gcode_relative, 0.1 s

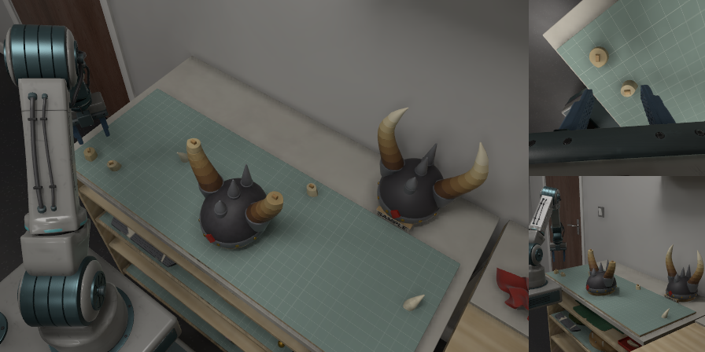R 405 403 121, 0 0 -100, 88 -48 1, 60. Base. Camera 9 -441 1042, 49 34 -80, 59 -80 2

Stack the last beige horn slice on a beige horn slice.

G91 G1 X-2.9 Y11.9 Z-14.0 A0.1 B0.0 C-1.6 S59.9
